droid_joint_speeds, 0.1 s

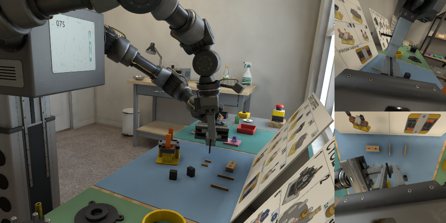R joints 107 -10 -124 74 -56 18 -8, 584 29 139, 15 2 -99, 10 -100 0, 20. L joints 54 32 -83 76 -4 41 -125, 581 34 111, 9 -100 0, -100 -9 0, 3. Torso joints 735. Base. Camera 654 -676 361, -28 93 -23, 95 30 4

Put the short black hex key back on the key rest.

[0.08, 0.06, 0.08, 0.20, -0.04, -0.05, 0.11, 0.82, 0.00, 0.00, 0.00, 0.00, 0.00, 0.00, 0.00, 1.00, 0.001, 0.000, 0.000, 0.00]
